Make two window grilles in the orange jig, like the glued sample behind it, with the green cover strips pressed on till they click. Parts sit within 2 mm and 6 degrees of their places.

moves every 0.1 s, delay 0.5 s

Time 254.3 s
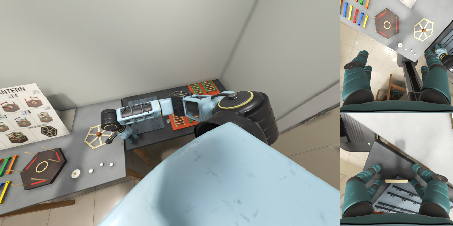C557 R445648311508599510425500566059t519463631i519538631m481538631r481462631e515590323 L370558269500600500569500573112t519566631i519434631m481434631r481566631e389534201 E453557

Rr500507499
Rm500493499
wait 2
R501498500
R502496499
R501492499
R502489499
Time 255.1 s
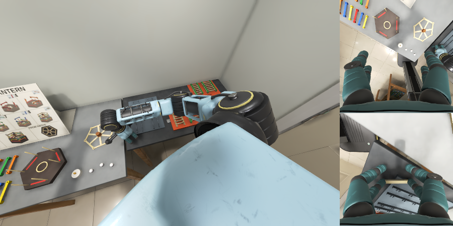C557 R445648311508599510425499566037t519472630i519526630m481533631r481468631e515590323 L370558269500600500569500573112t519566631i519434631m481434631r481566631e390534201 E453557

R502485501500497500500
R504482502500492500500
R506480504500485500500
R509480506500478500500
R511482509501470500500
R513485512500463500500
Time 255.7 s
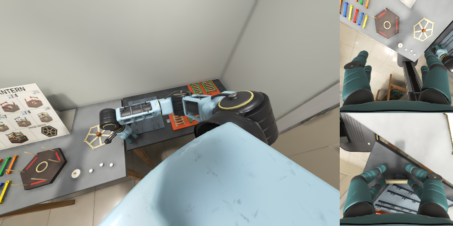C557 R445645311508599510425499566037t519472630i519526630m481533631r481468631e515589323 L370558269500600500569500573112t519566631i519434631m481434631r481566631e389534201 E453557

R516490515500458499500
R517494519500455499500
R518496522500454499500
R519498524500454499500
R519498525500454500500e529480517
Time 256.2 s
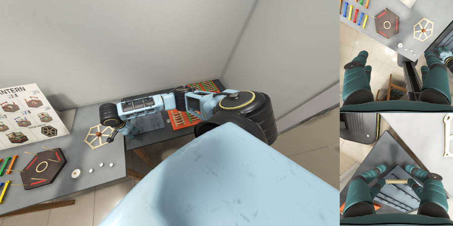C557 R448638313504599512410499545037t519472630i519526630m481533631r481468631e518586327 L370558269500600500569500573112t519566631i519434631m481434631r481566631e389534201 E453557

R520499526500454500500
R520500528500453500500
R519500529500453500500
R519500530501453499500
R519499530501453499500
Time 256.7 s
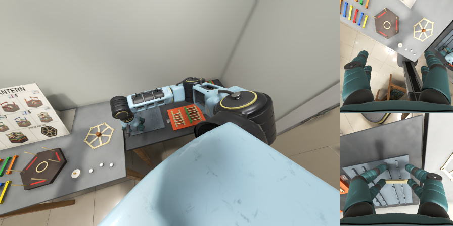C557 R453636321498599513401499486037t519472630i519526630m481533631r481468631e527581334 L370558269500600500569500573112t519566631i519434631m481434631r481566631e389534201 E453557

R518499532500453499500
R517498532499453497500
R516497533498453494500
R514496532498453489500
R511496533498454482500
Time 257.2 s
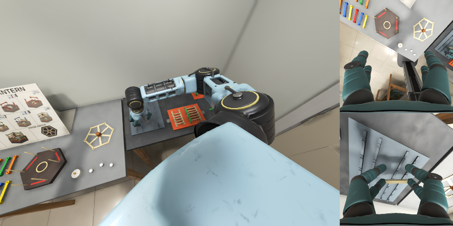C557 R460636332491599509429500430037t519472630i519526630m481533631r481468631e539573339 L370557269500600500569500573112t519566631i519434631m481434631r481566631e389534201 E453557

R509496532500454476500
R506496531503454472500
R505495529507453471500
R504495527511453471500e457491499
R504495525515453472500
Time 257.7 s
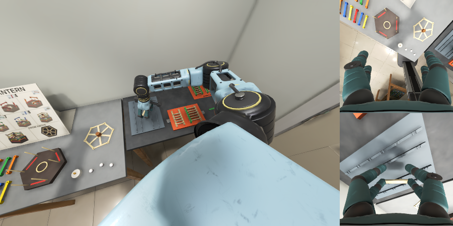C557 R466636344495600501484501401037t519472630i519526630m481533631r481468631e545567341 L370557269500600500569500573112t519566631i519434631m481434631r481566631e389534201 E453557

R503495522519454474500
R503496518522454477500
R502497513525453480500
R502499508527453483500
R501500504529453486500
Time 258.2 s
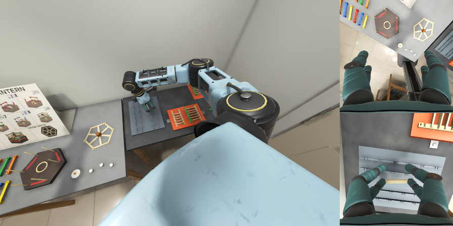C557 R470635356527595514546500411037t519472630i519525630m481533631r481468631e532565342 L370558269500600500569500573112t519566631i519434631m481434631r481566631e389534201 E453557

R502503500530454489500
R502506497530457493500
R502509495530461496500
R502511493529468499500
R501512493527475501500
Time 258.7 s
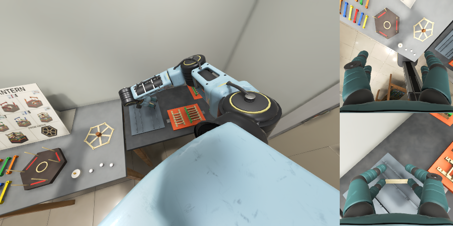C557 R471634364529575560589501455037t519472630i519525630m481533631r481468631e525563342 L370558268500600500569500573112t519566631i519434631m481434631r481566631e389534201 E453557

R501512493522483503500e496520493
R501511495517489503500e498521492
R501509496e501518493
R501506498506497501500e502515494
R501504498e504510496
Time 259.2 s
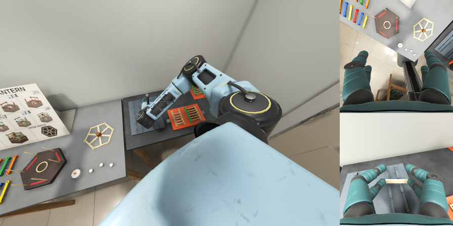C557 R471636364493542591600500507037t519472630i519525630m481533631r481468631e528564342 L370558269500600500569500573112t519566631i519434631m481434631r481566631e389534201 E453557

Re504508497
R501501499
R501500500
hold
hold
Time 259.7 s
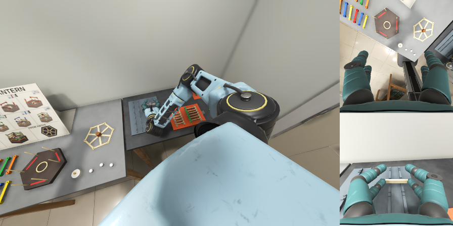C557 R471639363481524595598500520037t519472630i519525630m481533631r481468631e527571339 L370557269500600500569500573112t519566631i519434631m481434631r481566631e389534201 E453557

hold
R501501499
R501503499
R501504499
R501504500
R501503500
R501503500
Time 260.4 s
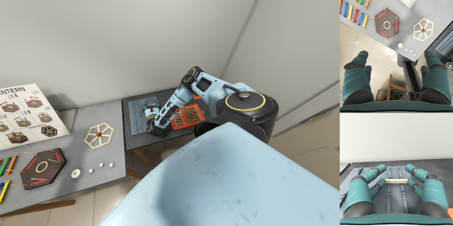C557 R471640363480524595598499520037t519472630i519525630m481533631r481468631e529573338 L370558269500600500569500573112t519566631i519434631m481434631r481566631e389534201 E453557

hold
R500502499
hold
hold
hold
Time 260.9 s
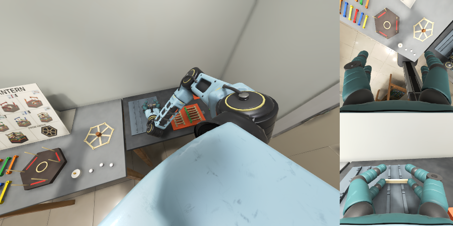C557 R471641363480524595598500520037t519472630i519525630m481533631r481468631e528574338 L370558269500600500569500573112t519566631i519434631m481434631r481566631e389534201 E453557

hold
Rt500499500i500502500m500495499r500505499
Rt500494501i500507501m500501500r500499500
Rt500489501i500513501m500506500r500494500
Rt500489501i500513501m500507500r500492500
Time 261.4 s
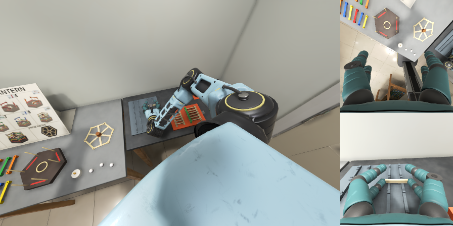C557 R471642363480524595598499520037t519472630i519525630m481533631r481468631e528574338 L370558269500600500569500573112t519566631i519434631m481434631r481566631e389534201 E453557

Rm500507500r500493500
Ri500505500m500504500r500496500
hold
hold
R501498500
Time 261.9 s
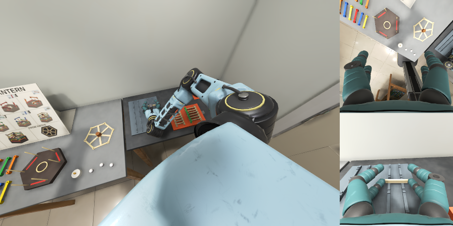C557 R471642363480524595598499520052t519465631i519533631m481536631r481465631e528574338 L370558269500600500569500573112t519566631i519434631m481434631r481566631e389534201 E453557

R502496500
R502491500
R502486499499500500500
R501482500496500499500
R501480501491500498500
R500481503485502497500
R500484504478504496500
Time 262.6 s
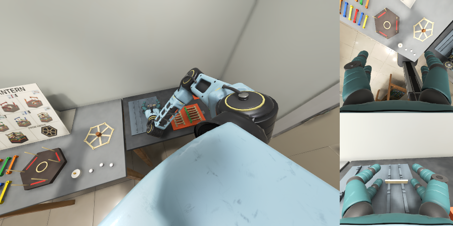C557 R471642363480524595598499520064t519460631i519540631m481541631r481460631e528574338 L370558269500600500569500573112t519566631i519434631m481434631r481566631e389534201 E453557

R499488504472509496500
R498492503467516497500
R498495501465524499500
R498498500463531501500
R498499499463535504500
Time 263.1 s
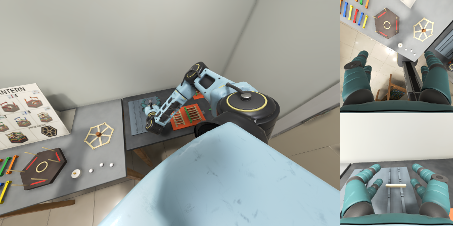C557 R471636363481531593598499520064t519460631i519540631m481541631r481460631e532569341 L370558269500600500569500573112t519566631i519434631m481434631r481566631e389534201 E453557

R498500497463538507500
R499500497464539511500
R499501496465539515500
R498502497467539518500
R498503498469539521500
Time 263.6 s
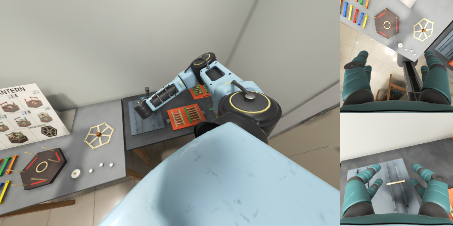C557 R471634364502567574600500497064t519460631i519540631m481541631r481460631e535562343 L370557269500600500569500573112t519566631i519434631m481434631r481566631e389534201 E453557

R497503499472539525500
R497502500475539527500
R497502500479539528500e533501498
R497502501484539527500
R498504502489535523500
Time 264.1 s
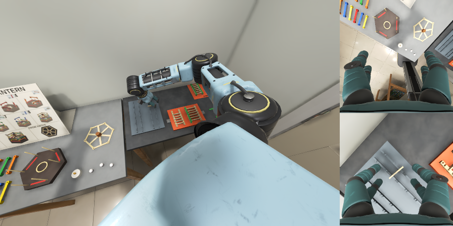C557 R470635362516594528585501448064t519460631i519540631m481541631r481460631e535562343 L370558269500600500569500573112t519566631i519434631m481434631r481566631e389534201 E453557

R499506502493529517500
R500507501496520511500
R500506500498512506500
R500505499
hold
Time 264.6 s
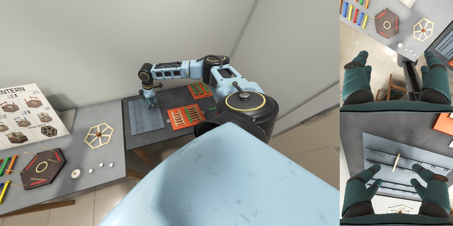C557 R467636361487599494547501412064t519460631i519540631m481541631r481460631e546563342 L370557268500600500569500573112t519566631i519434631m481434631r481566631e389534201 E453557

R501501499
hold
hold
R500505499t500507500i500493500m500493500r500507500
R499510499t500511500i500488500m500488500r500512500
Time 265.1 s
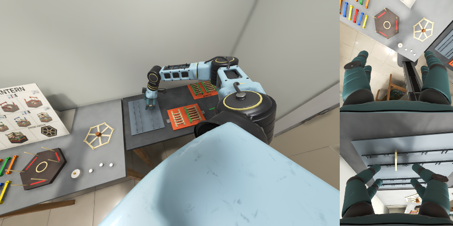C557 R466638362470595494520500402064t519460631i519540631m481541631r481460631e553563341 L370557269500600500569500573112t519566631i519434631m481434631r481566631e389534201 E453557

R499512499t500512500i500488500m500488500r500512500
R500510499t500512500i500488500m500488500r500512500
R501506500t500513500i500488500m500488500r500512500
Rt500513500i500488500m500488500r500512500
Rt500506500i500489500m500488500r500512500
Rt500505500i500495500m500495500r500505500
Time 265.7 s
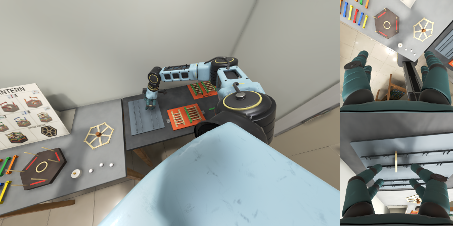C557 R466639362470595494520500402054t519466632i519535631m481536631r481464631e552564341 L370557269500600500569500573112t519566631i519434631m481434631r481566631e389534201 E453557

Ri500495500m500495500r500505500
Rt500506498i500494498m500495498r500505498
Rt500506500i500495500m500495500r500505500
R500500499t500505500i500495500m500495500r500505500
Rt500504501
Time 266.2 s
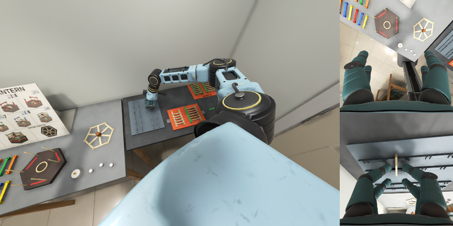C557 R466642363470595494520500402018t519484632i519518631m481518631r481482631e551565341 L370557269500600500569500573112t519566631i519434631m481434631r481566631e389534201 E453557

Rt500505500i500496500m500496500r500504500
Rt500505500i500495500m500496500r500505500
R500498499t500500499i500500499m500496500
R500495498t500502499i500498499r500502500
R501489498t500506497i500493497m500496498r500504498
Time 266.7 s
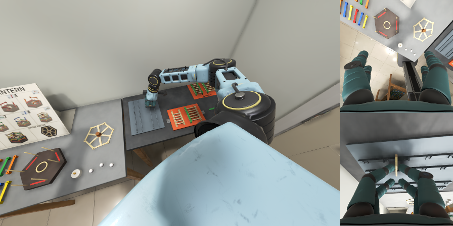C557 R466642363470595494520500402004t519490631i519511631m481511631r481489631e551565341 L370557269500600500569500573112t519566631i519434631m481434631r481566631e389534201 E453557

R505484497500499500500t500507498i500491497m500495497r500505497
R515481495m500495497
R527481492498498500500
R543485488497498500500
R556490484496497499500
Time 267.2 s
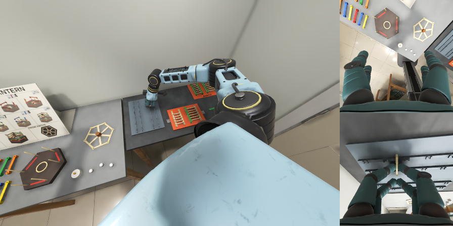C557 R466642363470595494520500402002t519492632i519510631m481507631r481493631e551565341 L370557269500600500569500573112t519566631i519434631m481434631r481566631e389534201 E453557

R564495481495496499500
R567498480494496498500
R565501481494496498500
R560504483494497498500
R549509487496497499500
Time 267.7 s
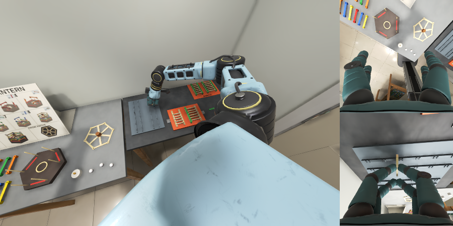C557 R473636361470595493521499402000t519494632i519510632m481507630r481494630e559561340 L370557269500600500569500573112t519566631i519434631m481434631r481566631e389534201 E453557

R536513490497498499500
R522513494
R511511497
R505507499
R502505499
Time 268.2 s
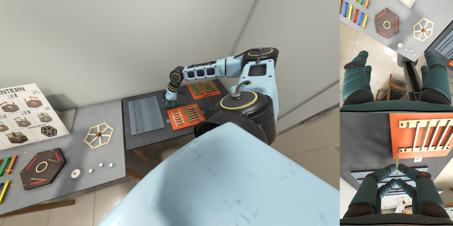C557 R497635354472595485526493404000t519494632i519510632m481507630r481494630e576551333 L370557269500600500569500573112t519566631i519434631m481434631r481566631e389534201 E453557

R501502499
hold
hold
hold
R499501500
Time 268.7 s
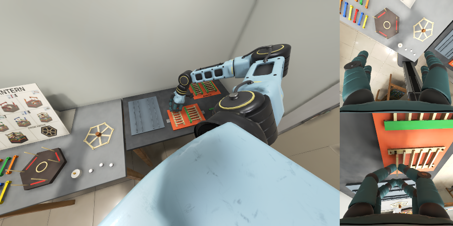C557 R506640351473595482527490404000t519494632i519510632m481507630r481494630e580548331 L370557269500600500569500573112t519566631i519434631m481434631r481566631e389534201 E453557

R499503501500501500500
R500505501
R500505500
R500504499
R500503499
R500503499
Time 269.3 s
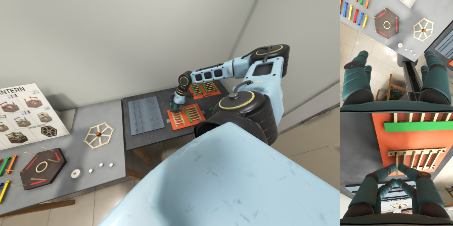C557 R506641352473595482527490404000t519494632i519510632m481507630r481494630e580549331 L370557269500600500569500573112t519566631i519434631m481434631r481566631e389534201 E453557

R500503499
hold
hold
hold
Rt500504498i500493497m500497498r500503498
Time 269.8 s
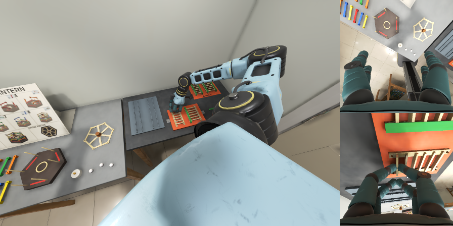C557 R506643352473595482526490404000t519494632i519510632m481507630r481494630e579550331 L370557269500600500569500573112t519566631i519434631m481434631r481566631e389534201 E453557

Rt500501499i500498499m500499499r500501499
Rt500499500i500501500m500501500r500499500
Rt500497500i500503500m500503500r500497500
Rt500496500i500503500m500502500
hold
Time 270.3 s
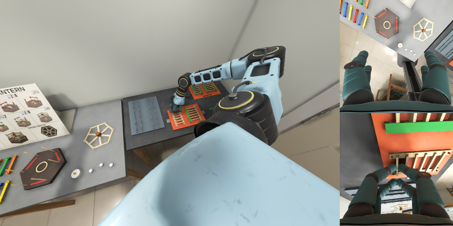C557 R506643352473595483526490404000t519494632i519510632m481507630r481494630e579550331 L370557269500600500569500573112t519566631i519434631m481434631r481566631e389534201 E453557

Ri500501500
hold
R500499499t500498501
R500493498
R500487498501501499500
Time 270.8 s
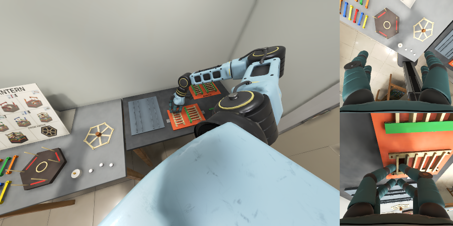C557 R506643352473595482526490404005t519491631i519513632m481509630r481491630e579550331 L370557269500600500569500573112t519566631i519434631m481434631r481566631e389534201 E453557

R500483497505501495500t500498500i500499500
R499482497509501490500t500499500m500501501r500499501
R499483497512502486500t500500499i500498500
R499484499512502486500r500499501
R499488500509502489500m500501500
Rm500501500
hold
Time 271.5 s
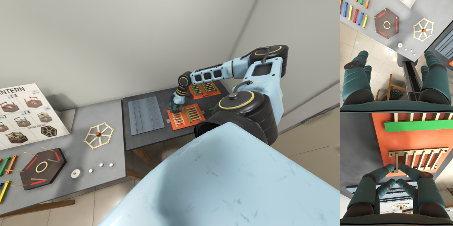C557 R506641352474595484526491404008t519488632i519513632m481509630r481491630e580549331 L370557269500600500569500573112t519566631i519434631m481434631r481566631e389534201 E453557

R501499499501500499500
hold
hold
R500499498r500499500
Rt500493503i500508502m500508503r500492503
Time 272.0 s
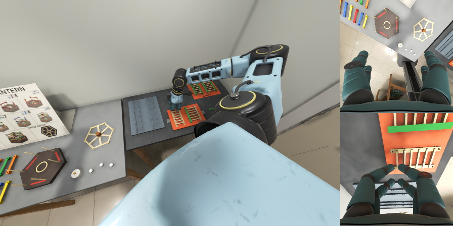C557 R506635352489599497523500403007t519488631i519511632m481511631r481489631e579549332 L370557269500600500569500573112t519566631i519434631m481434631r481566631e389534202 E453557

Rt500475505i500526504m500526505r500474505
Rt500460503i500543503m500544503r500456503
Rt500458498i500546498m500547498r500453498
Rt500468495i500534495m500534495r500466495
hold
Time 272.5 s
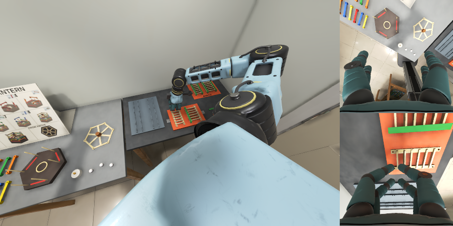C557 R506635352490599498523500403007t519488631i519511632m481511631r481489631e579549332 L370557269500600500569500573112t519566631i519434631m481434631r481566631e389534201 E453557

hold
hold
B500500499
B498502490
B496505474
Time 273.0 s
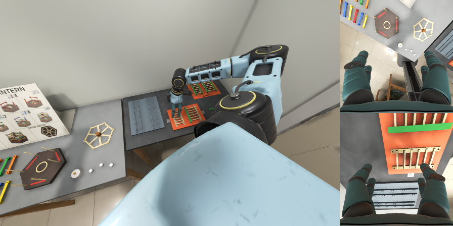C557 R506635352490599498523500403107t519438632i519561633m481561633r481439633e579549332 L370557269500600500569500573112t519566631i519434631m481434631r481566631e389534201 E453557

R501499499 B493509456
B491512442
B489513435
B490513435
B491512442
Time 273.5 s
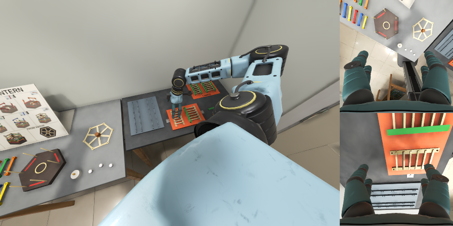C557 R506635351490599498523500403112t519434631i519566631m481566631r481435631e578549332 L370557269500600500569500573112t519566631i519434631m481434631r481566631e390534200 E453557

B493509454
B495505472
hold
hold
hold
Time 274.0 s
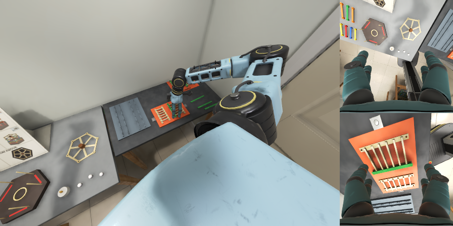C557 R506635352490599498523500403112t519434631i519566631m481566631r481435631e576549334 L370557269500600500569500573112t519566631i519434631m481434631r481566631e389534200 E453557

R506496505500507500500t500511500i500489500m500489500r500510500 B500500499
R511492510500516500500t500512500i500488500m500488500r500511500
R516492516500528499500t500511500i500489500m500489500r500511500
R519494519500537498500t500510499i500489499m500490499r500510499
R519496522500543498500t500511499i500489500m500489500r500510500
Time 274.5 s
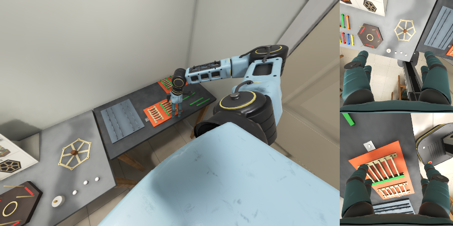C557 R506635352490599498523500403112t519434631i519566631m481566631r481435631e579549332 L370557269500600499569500573112t519566631i519434631m481434631r481566631e389534202 E453557

R520497523500546498500t500511494i500489495m500489495r500510497
R520498524500546498500t500514486i500488488m500488489r500511490
R520498524499546498500t500516482i500483482m500483482r500513485
R520499524499546499500t500513485i500486484m500486484r500515483
R519499524499547499500t500509491i500489489m500489488r500513487
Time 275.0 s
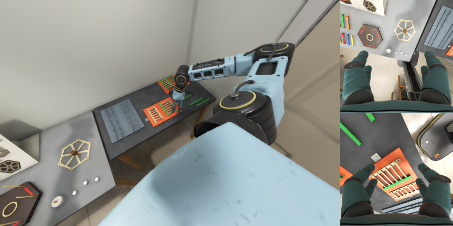C557 R510633357490600500494500400084t519450631i519551631m481551631r481449631e580547330 L370557269500600500569500573112t519566631i519434631m481434631r481566631e389534201 E453557

R519499524499547499500t500509496i500491493m500491493r500510491
R520499524499547499500t500506498i500492496m500492496r500509495
R521499523499546499500t500502499i500493498m500493498r500508497
R521500523499546499500t500503499i500497499m500497499r500502498
R520502523499546499500t500501499i500499499m500499499r500501499
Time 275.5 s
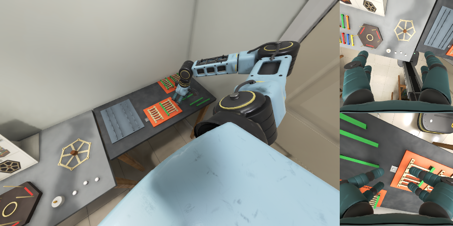C557 R518633367494600504436499423041t519472612i519530614m481530615r481468616e582545329 L370557269500600500569500573112t519566631i519434631m481434631r481566631e389534201 E453557

R519505523499546499500t500503499i500497498m500497498r500503498
R518509522498546500500t500501500i500499500m500498500r500503500
R517512521499546500500t500502500i500497499m500497499r500503499
R515517518499547500500t500503498i500494497m500494497r500505497
R513520515499547500500t500500501i500500501m500500501r500500501
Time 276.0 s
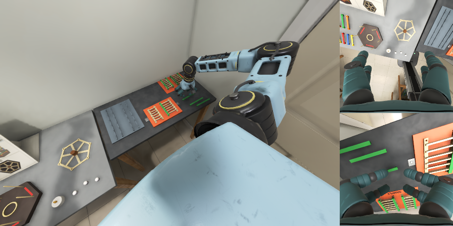C557 R526633377498600504403499476025t519479609i519521609m481521610r481478609e581546330 L370557269500600500569500573112t519566631i519434631m481434631r481566631e389534201 E453557

R510525511499547501500t500499501i500502501m500502501r500499501
R508527508499545501500
R505530505500537501500
R503530502500528501500
R501525500
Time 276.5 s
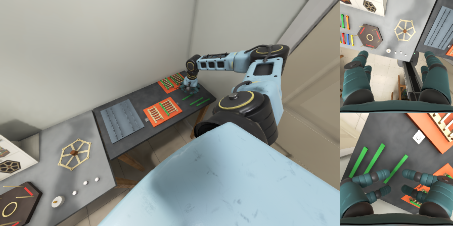C557 R533638386500600502407500538018t519483608i519516607m481516607r481483607e579549331 L370557269500600500569500573112t519566631i519434631m481434631r481566631e389534201 E453557

R501518499501508500500
R500511499
R500507499
hold
hold
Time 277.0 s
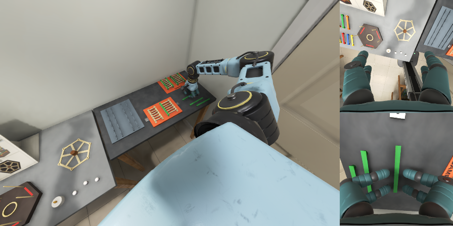C557 R536649389500600500439500579022t519481609i519519609m481519609r481481609e574555334 L370557269500600500569500573112t519566631i519434631m481434631r481566631e389534201 E453557

R500500499500500500500
hold
hold
hold
hold
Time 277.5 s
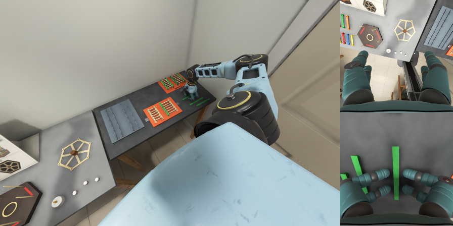C557 R536653389500600500442500582022t519481609i519519609m481519609r481481609e573558334 L370557269500600500569500573112t519566631i519434631m481434631r481566631e389534201 E453557

hold
R499498498
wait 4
Rt500505500i500495500m500495500r500505500
hold
Rt500505500m500495500
Rt500505500i500495500m500495500r500505500
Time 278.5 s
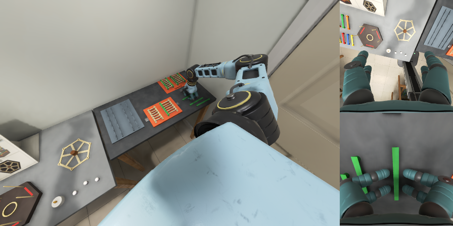C557 R536653389500600500442500582022t519481609i519519609m481519609r481481609e572558334 L370557269500600500569500573112t519566631i519434631m481434631r481566631e389534201 E453557

Rt500505500i500495500m500495500r500505500
Rt500505500i500495500m500495500
Rt500505500i500495500m500495500r500505500
Rt500500499i500501500m500500501r500505500
Rt500501499i500498499m500498499r500501499
R500499499t500502498i500496497m500496497r500502498
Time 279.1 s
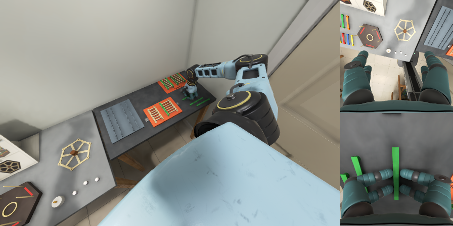C557 R536653389500600500442500582009t519488609i519513609m481513609r481487609e572558334 L370557269500600500569500573112t519566631i519434631m481434631r481566631e389534201 E453557

R500498499r500502497
R501496498i500497498m500497498
R501492498t500502499i500497498m500497498r500503498
R500484499t500503499i500496498
R496476497500496500500
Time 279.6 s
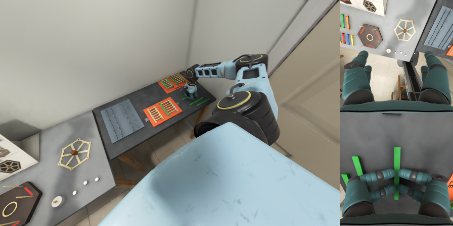C557 R536653389500600500442500582003t519491609i519511609m481510609r481491609e573558334 L370557269500600500569500573112t519566631i519434631m481434631r481566631e389534202 E453557

R490468493500489500500
R478467484500479500500
R464471475500470500500t500502498
R451479465500464500500
R442487458500460500500e490504506
